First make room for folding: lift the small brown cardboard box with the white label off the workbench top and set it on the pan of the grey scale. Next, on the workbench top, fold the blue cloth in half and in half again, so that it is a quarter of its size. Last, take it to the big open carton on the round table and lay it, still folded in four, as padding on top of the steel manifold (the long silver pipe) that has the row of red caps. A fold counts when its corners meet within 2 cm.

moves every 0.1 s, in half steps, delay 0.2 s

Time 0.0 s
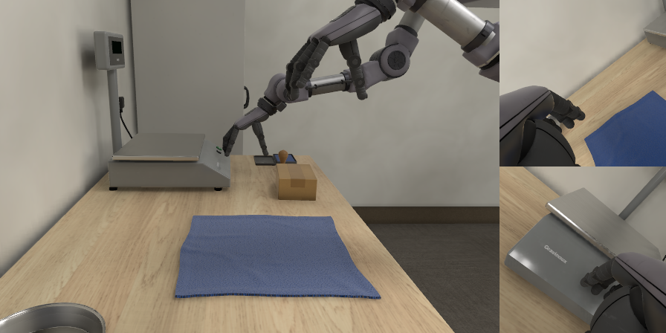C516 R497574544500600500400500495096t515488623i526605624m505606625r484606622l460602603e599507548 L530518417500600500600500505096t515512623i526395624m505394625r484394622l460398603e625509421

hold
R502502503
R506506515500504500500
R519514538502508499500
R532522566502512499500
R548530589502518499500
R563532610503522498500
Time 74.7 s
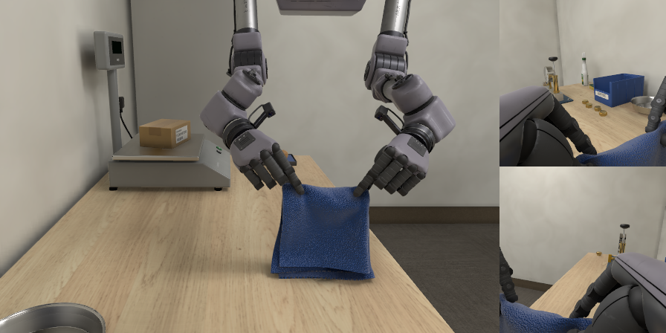C516 R518559414561575476503467406002t516531624i521550625m505545563r488543555l472540551e498513524 L547559412436576485517532593002t515470625i521451625m505455563r488457556l472460551e587514518

R506542571 L505542569
R505548566 L505548564
R504552562502500499500 L506552561503502500500
R502556559504500499500 L503558560506502501500
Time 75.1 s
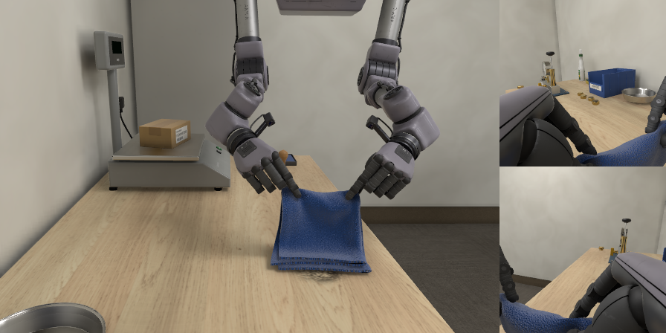C516 R519567428561575476503467405002t516531624i521550625m505545563r488543555l472540551e499518538 L548567426436576485517532593002t515470625i521451625m505455563r488457556l472460551e587518532

R504560555507500500500 L504560555506500501500
R504560555507500500500 L504560555507500500500
R505556556510500500500 L503556558510500500500
R503552558512500499500 L503552558514500499500
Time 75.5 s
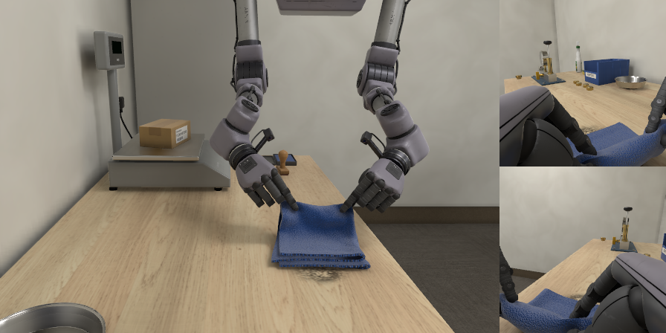C516 R520579440562576478502471404002t516531624i521550625m505545563r488543555l472540551e499520547 L549579438436576488517529594002t515470625i521451625m505455563r488457556l472460551e589520541

R503538550510500500500 L502538549
R502522539 L502520536
R503510528 L501510527
R503508520 L501508522
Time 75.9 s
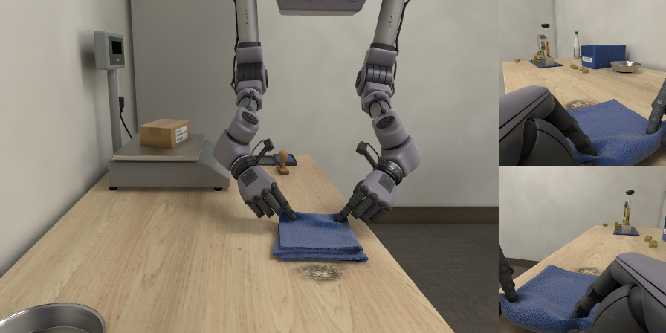C516 R521588451562577483502477403002t515531624i521550625m505545563r488543555l472540551e499521554 L549588449436577493517523596002t515470625i521451625m505455563r488457556l472460551e589521547

R501504512 L501504512
hold
hold
hold
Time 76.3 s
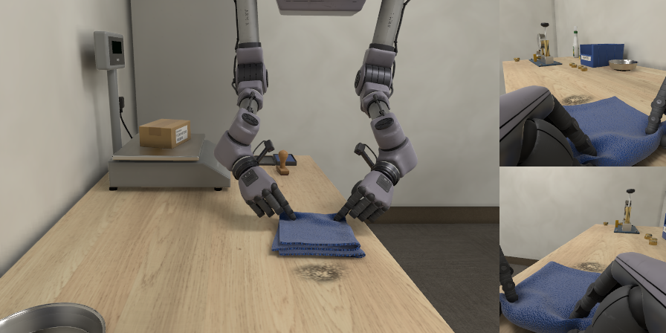C516 R521589455562577483502477403002t515531624i521550625m505545563r488543555l472540551e500521557 L550589453436577493517523596002t515470625i521451625m505455563r488457556l472460551e590521550

Rt500511498i499489496r500500501l500500501 Lt501488497i499510496m500500501r500501501
Rt500503499i500502500m500499505r500499505l500499504 Lt500495499i500498500m500501505r500502504l500501503
Rt500495500i502516501m500500506r500498508l501497506 Lt500504500i501484501m500502508r500503509l501503506
Rt500492500i502522501m500498508r500500507l500499505 Lt501507499i502481500m500500506r500501507l500501505
Rt500492500i502524499m500500507r500499505l500499505 Lt501508499i502478498m500500506r500501506l500501505
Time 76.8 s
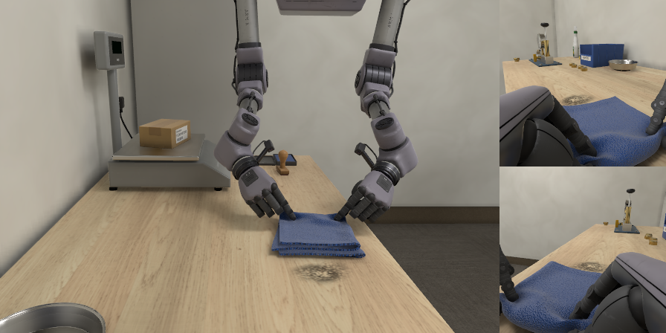C516 R521589455562577483502477403003t515529625i521551626m505544566r488542558l472539553e500521558 L550589453436577493517523596003t514471625i521450625m505456566r488458558l472461553e590521550

Rt500495500i501512498r500499504 Lt500505500i501487499m500500505l500500504
Rt500499500i500502499 Li501495500
Ri500497500m500500501 Lr500500501
Lt500499500i500502501
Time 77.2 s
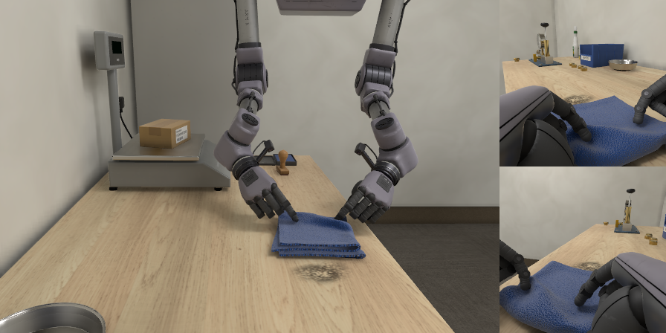C516 R521589455562577483502477403022t515522624i523574625m505544574r489540566l473538559e500521558 L550589453437577493517523596021t515478624i523428625m505457574r489460565l473462559e590521550

Ri500498500
hold
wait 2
R480472520502500499500t500496500i500503500 L523470518502498499500t500503500i500497500
R460444540504502499500 L548442537503496498500i500496500
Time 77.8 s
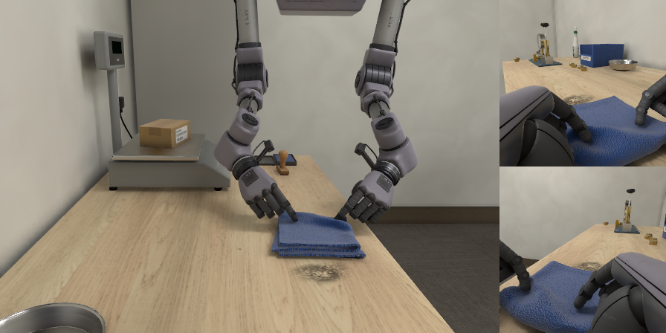C516 R521589455562577483502477403020t515523624i523571625m505544574r489540566l473538559e500521558 L550589453437577493517523596019t515478624i523430626m505457575r489460566l473462560e590521550

R447430555511508504500t500497500 L566428548511492494500t500503500
R447434553515514506500 L570434543515490494500
R444430545518516507500 L577430532518486491500
R443434548520516507500 L577436535520486490500
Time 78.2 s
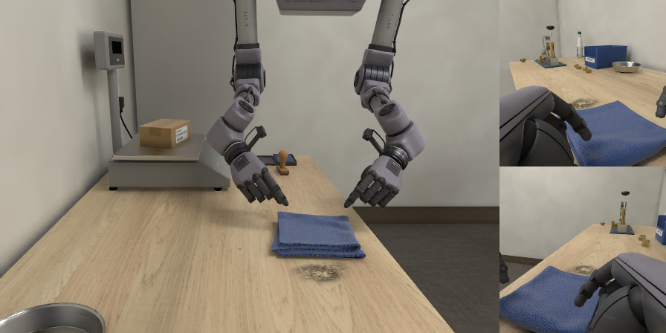C516 R515580462561578485500480402024t515519624i523573625m505544574r489540566l473538559e498521567 L558580459438578494515519597023t515480624i523427626m505457575r489460566l473462560e592521561

R441434547522518509500 L575436533520484490500
R441432547523518508500 L578434534519484488500
R442434549523518508500 L577436535519484488500
R444436545520518507500 L573438533519486488500
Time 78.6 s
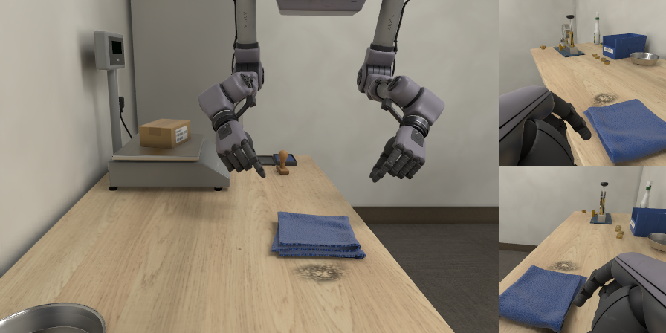C516 R503566472555583488489493401024t515519624i523573625m505544574r489540566l473538559e497520580 L574566465444583498506506600024t515481624i523426626m505457575r489460566l473462560e597519571

R465462529514512505500 L546462521514492492500
L518486507
R497498500
L502500499500500500500
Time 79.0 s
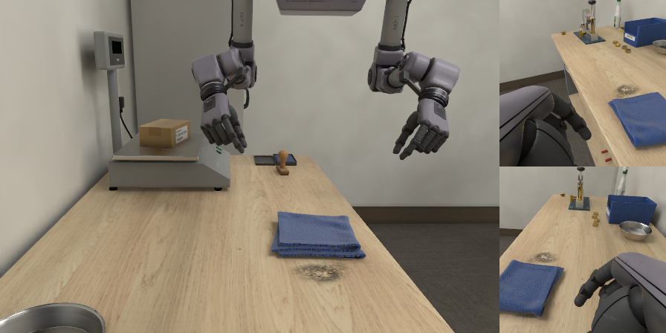C516 R493555480550586494478506403024t515519624i523573625m505544574r489540566l473538559e491518587 L587555472450587503496495600024t515481624i523426626m505457575r489460566l473462560e607518576

hold
Ri500501500
Rt500497500i500505501m500500504
Rt500487501i501515502m500505522
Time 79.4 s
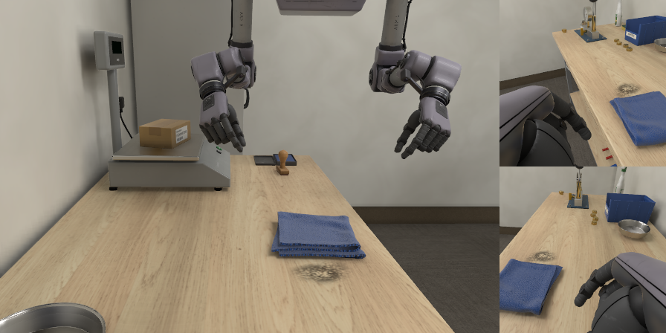C516 R492555480550586494478506403024t515519624i523573625m505544574r489540566l473538559e491518586 L588555472450587503496494600024t515481624i523426626m505457575r489460566l473462560e607518576

Rt500477501i502521501m500528544
Rt500474499i502525498m500552544
Rt500481497i502517497m500555527
Ri501510497m500537507
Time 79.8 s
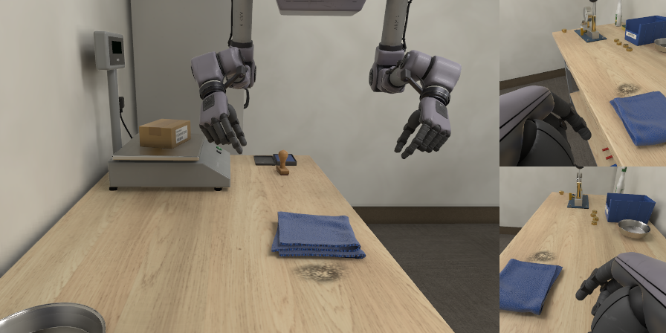C516 R492555480550586494478506403047t515507626i524588627m505549599r489540566l473538559e491518586 L588555472450587503496494600024t515481624i523426626m505457575r489460566l473462560e607518576

Rm500517500
Ri500503499
hold
hold
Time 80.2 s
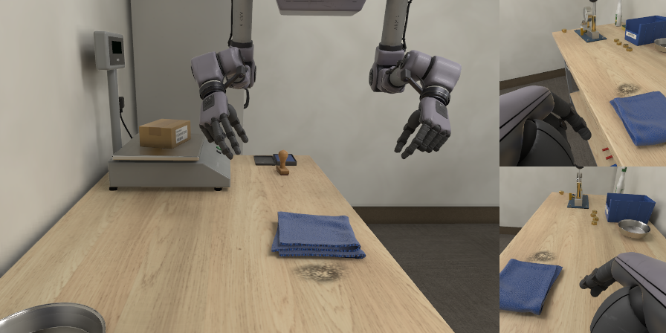C516 R492555480550586494478506403096t515488623i526602625m505604625r489540566l473538559e491518586 L588555472450587503496494600024t515481624i523426626m505457575r489460566l473462560e607518576

hold
hold
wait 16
R509514463496498501500t500505501i500499500m500499500
R519528423493496500500t500509502i500496501m500496500
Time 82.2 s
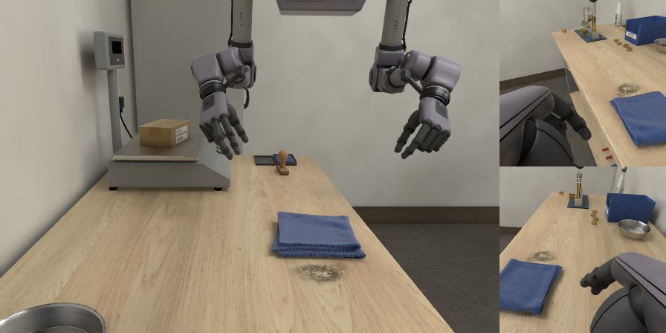C516 R492555480550586494478506403096t515488623i526605625m505606625r489540566l473538559e491518586 L588555472450587503496494600024t515481624i523426626m505457575r489460566l473462560e607518576

R527534399490496500500t500512501i499493500m500492500
R524536399489498498500t500512501i499493500m500490500 L500500500
R523536405490498500500t500511500i499493499m500489500
R523534405488498501500t500511500i499493499m500489500
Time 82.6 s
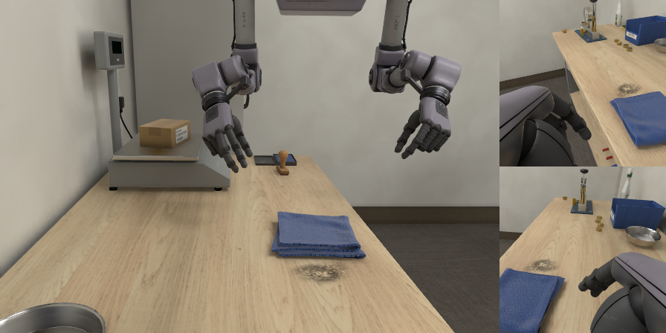C516 R496560465550586491480501402085t515498625i525597627m505601625r489540566l473538559e495521575 L588555472450587503496494600024t515481624i523426626m505457575r489460566l473462560e607518576

R522534403488498501500t500511500i499491500m500489500
R524538402488498501500t500511500i499490500m500489500
R528540404488498501500t500511500i499490500m500489500
R533544415490500500500i499489500m500489500
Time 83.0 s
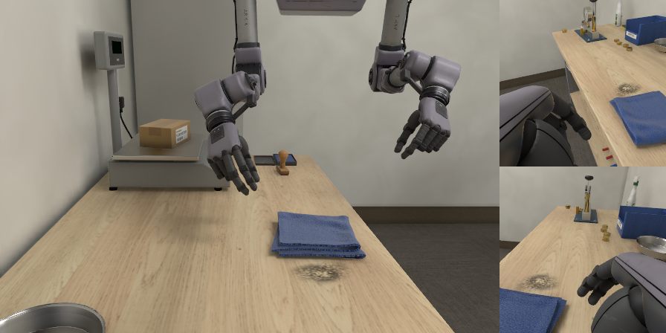C516 R501568445551585486482494402060t515512625i524587626m505587625r489540566l473538559e498522557 L588555472450587503496494600024t515481624i523426626m505457575r489460566l473462560e607518576

R547556437493500500500t500502500i500495500m500495500
R555564463t500501500i500495500m500495500
R544558485t500501500i500498500m500499500r500500499
R525542496t501506499i500496499m500497499r500500498l500500499
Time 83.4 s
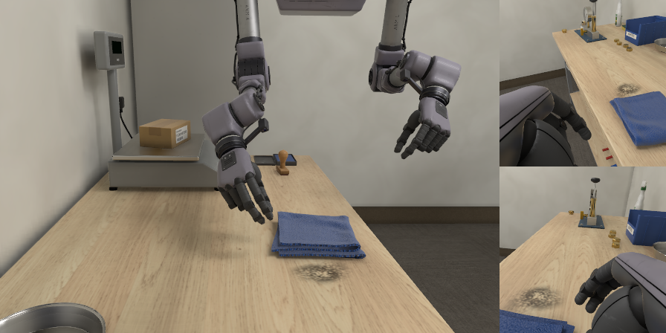C516 R509578429551584482483489402041t515520625i523576626m505576625r489540566l473538559e501519540 L587555472450587503496494600024t515481624i523426626m505457575r489460566l473462560e607518576

R507522500t500501500i500499500m500499500r500500499l500500501
Ri500499500m500499500r500500501
Rr500500501l500500501
hold
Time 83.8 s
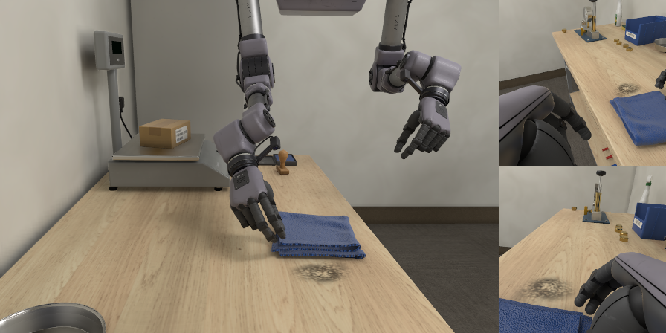C516 R513585428551584481483488402036t515523624i523573625m505573625r489540565l473538559e503517535 L588555472450587503496494600024t515481624i523426626m505457575r489460566l473462560e607518576

R498500501500498500500
R497504502500484503500
R492508503502474506500
R494514502501478504500
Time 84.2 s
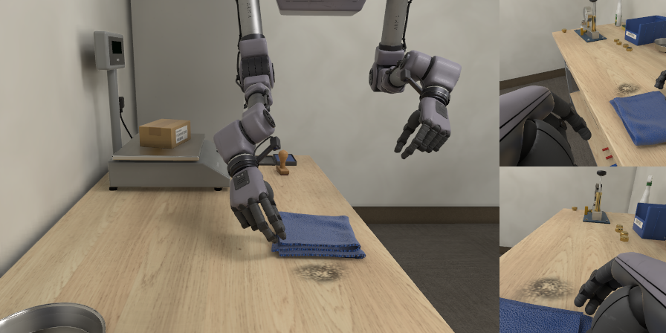C516 R513585428551584482484488402037t515521625i523573625m505573625r489540566l473538560e503517535 L588555472450587503496494600024t515481624i523426626m505457575r489460566l473462560e607518576

R497520502
R500516503
hold
hold
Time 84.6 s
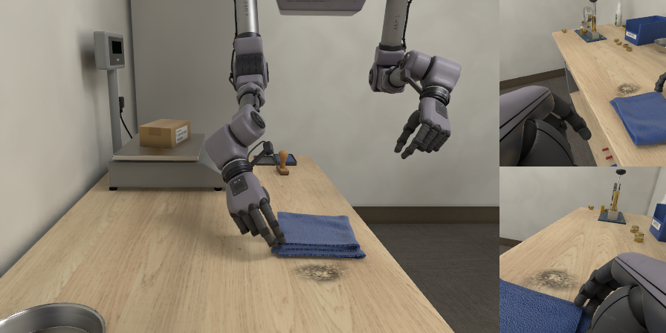C516 R513588429551585488497488401037t515521625i523573625m505573625r489540566l473538560e499516531 L588555472450587503496494600024t515481624i523426626m505457575r489460566l473462560e607518576

hold
R500502500
R502506499501500502500t500499499
R503510498
R502510499
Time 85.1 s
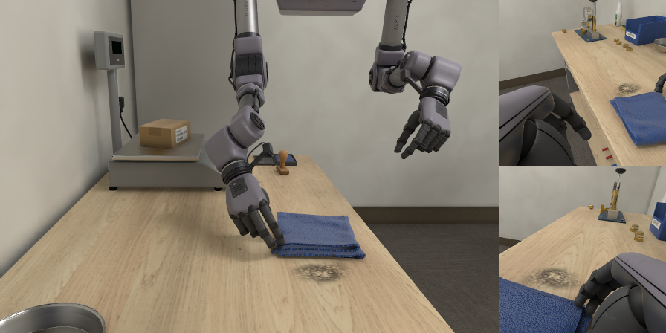C516 R512589429551585488497488401037t515521625i523573625m505573625r489540566l473538560e498516530 L588555472450587503496494600024t515481624i523426626m505457575r489460566l473462560e607518576

R500510500
R500500500
Rt499501501i500498500m500499500l500500499
Rt499506499i500496499m500497499r500500498l500500498
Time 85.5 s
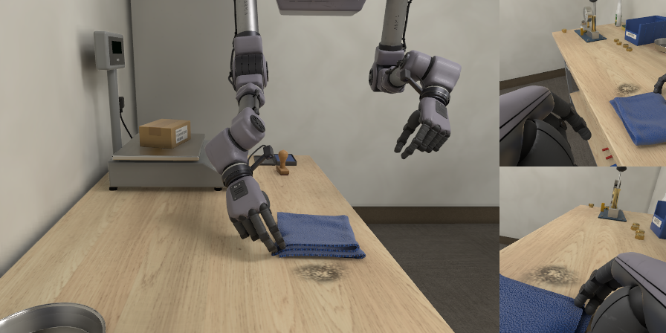C516 R513590428550586489497489401037t517520624i523573625m505573625r489540566l473538560e498515529 L588555472450587503496494600024t515481624i523426626m505457575r489460566l473462560e607518576

Rt500510499i500495499m500495499r500500497l500500497
Rt500510498i500495499m500495499
Rr500500497l500500498
Rt500505500i500496500m500497500r500500497l500500498
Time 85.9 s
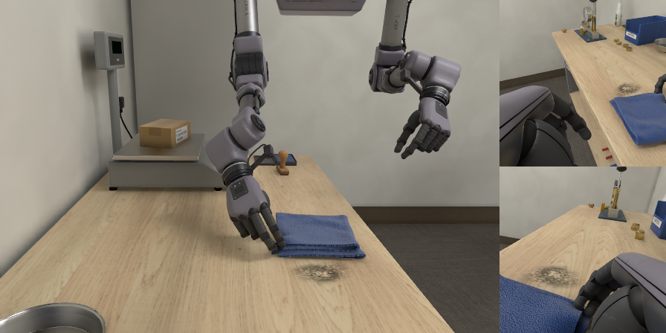C516 R513590428550586489497489401028t516526623i522569625m505569624r489540564l473538558e499515529 L588555472450587503496494600024t515481624i523426626m505457575r489460566l473462560e607518576

Rt500506499i500496499m500496499l500500498
R503504500t500506499i500496499m500496499r500500497l500500498
Rt500506498i500496499m500496499l500500498
R504506499i500496500m500497500r500501497l500501498
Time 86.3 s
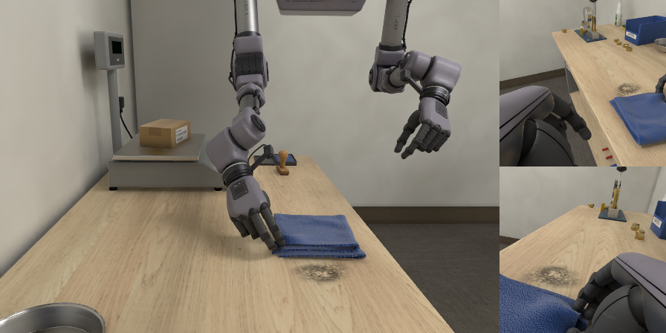C516 R513590428550586489497489401017t516533622i522564624m505565624r489540561l473538555e499515529 L588555472450587503496494600024t515481624i523426626m505457575r489460566l473462560e607518576

Rt500504499l500501498
Ri500497500m500498500r500501498l500501498
R501504502t500504500i500497500m500498500r500501498
Ri500497500m500498500r500501499l500501499
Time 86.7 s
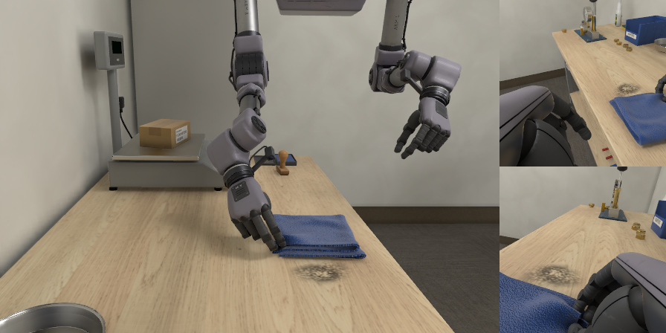C516 R513591428550586489497489401010t516536621i522562624m505561623r488541557l473539552e499515528 L588555472450587503496494600024t515481624i523426626m505457575r489460566l473462560e607518576

R503504500t500504499i500496499m500497500r500502499l500501499
Rt500505499i500496499l500501499
R503506500i500495499m500497500
hold
Rt500506499m500498500
Ri500495499m500498500
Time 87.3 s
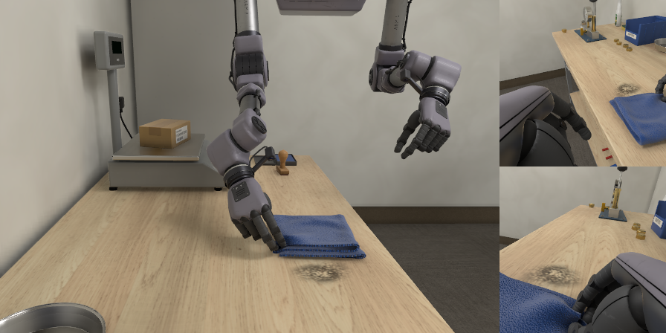C516 R513591428550586488497489401007t517538622i522560624m505559623r488543556l472540551e499515528 L587555472450587503496494600024t515481624i523426626m505457575r489460566l473462560e607518576

hold
Rt500507498i500494499m500497500
Rm500497499
Rm500497499
R502504506t500508497i500494498m500497499
R502482509
R502456513
R502438516
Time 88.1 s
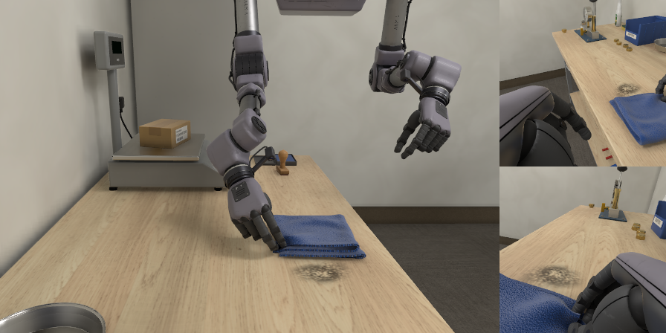C516 R513591428550586488497489401005t517538623i521559625m505556623r488543556l472540551e499515528 L587555472450587503496494600024t515481624i523426626m505457575r489460566l473462560e607518576

R502436513t500507498
R502458509
R500482503
Rm500498500
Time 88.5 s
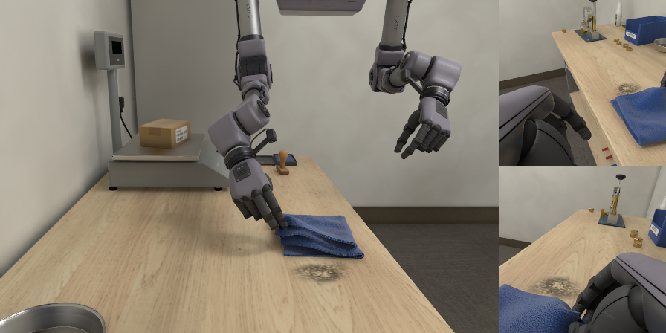C516 R514580431550586489496489401003t516539622i521558625m505555623r488543556l472540551e502518536 L588555472450587503496494600024t515481624i523426626m505457575r489460566l473462560e607518576

Rt500508498
Ri499494498
Ri499493498m500497499
Rt501508497
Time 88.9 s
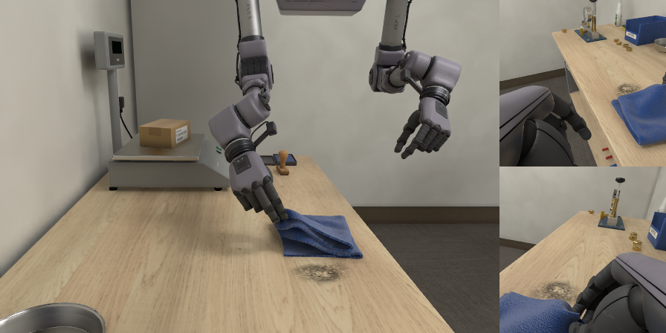C516 R514578431550586489497489401003t516539623i521558625m505555624r488543556l472540551e502518537 L588555472450587503496494600024t515481624i523426626m505457575r489460566l473462560e607518576

R500498500
R500484513500494500500t501509497i499493498m500497499
R498466527500486497500
R495454536499482496500
R496454538501482494500i499493498m500497499
R499454541501480494500
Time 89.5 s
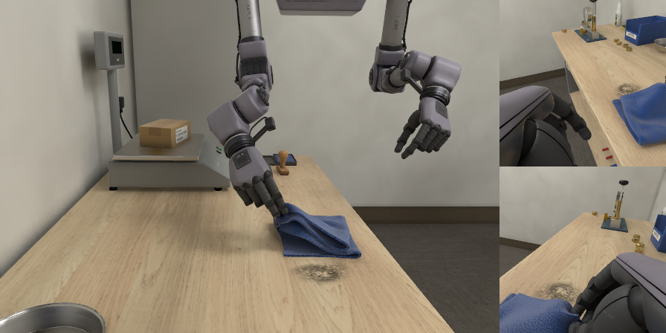C516 R514574434551585491501489401002t516539623i521558625m505554624r488543556l472540551e502519540 L588555472450587503496494600024t515481624i523426626m505457575r489460566l473462560e607518576

R499458541501480494500
R499458546499480496500i499492498m500497499
R502462546500480497500t500510497
R505466549500478497500
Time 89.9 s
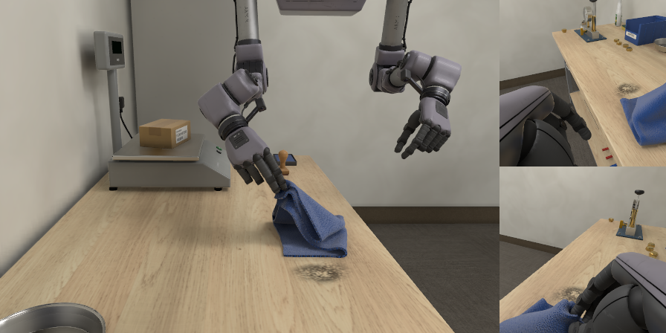C516 R513565442554584498514488402002t516539623i521557626m505554624r488543556l472540551e499520546 L588555472450587503496494600024t515481624i523426626m505457575r489460566l473462560e607518576

R504470552500478497500i499492497m500497498
R507474555502478499500t501511496m500496498
R508476554502480499500
R504484535502486499500
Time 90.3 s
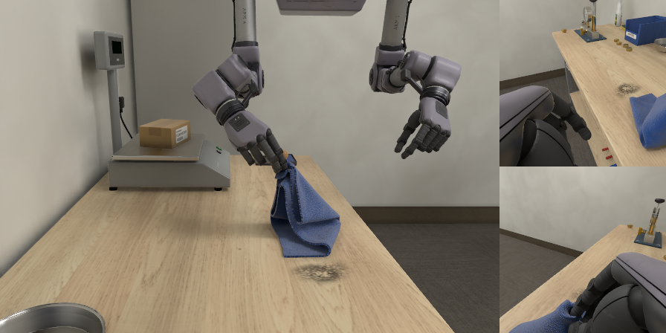C516 R514558452555583505527488405001t516539624i521557626m505553624r488543556l472540551e496521552 L588555472450587503496494600024t515481624i523426626m505457575r489460566l473462560e607518576

R499492516m500497499
hold
hold
hold
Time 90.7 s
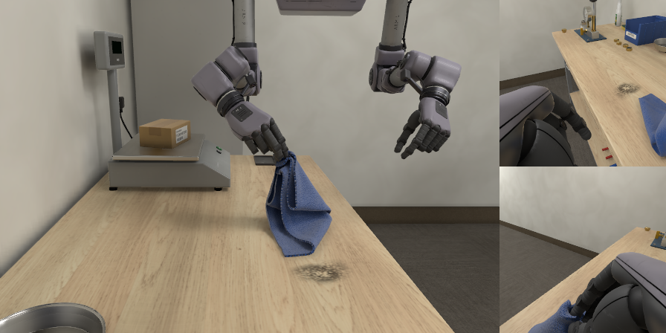C516 R515554460554583511536488408001t516539624i521556626m505553624r488543556l472540551e495522556 L588555472450587503496494600024t515481624i523426626m505457575r489460566l473462560e607518576

hold
hold
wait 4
R513518518500496497500
R525536533501492494500
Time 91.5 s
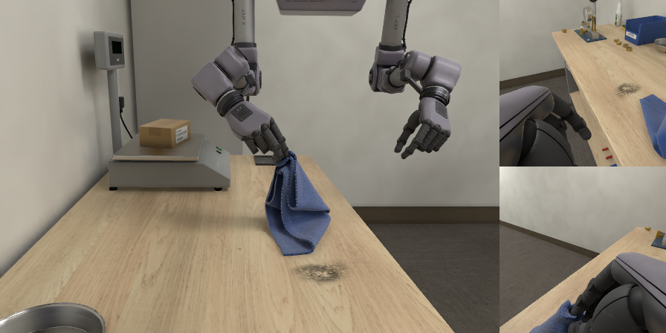C516 R515554460555583511536489408001t516539624i521556626m505553624r488543556l472540551e495522556 L588555472450587503496494600024t515481624i523426626m505457575r489460566l473462560e607518576

R534548545502490493500
R530546540502492493500
R528550537501492494500
R528554534501492494500
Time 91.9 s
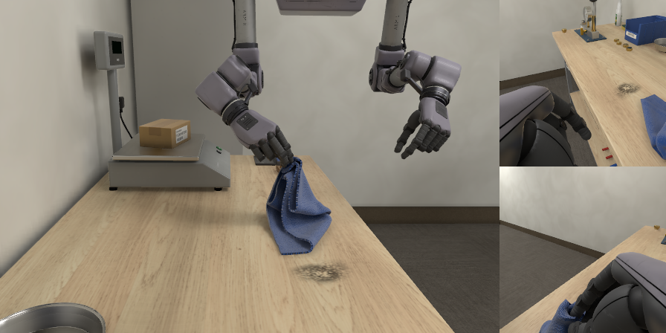C516 R519560466557581514540488409001t516539624i521556626m505552624r488543556l472540551e497522559 L588555472450587503496494600024t515481624i523426626m505457575r489460566l473462560e607518576

R526558531500492497500
R522560526500492497500
R521562524502492499500
R518558521502494499500
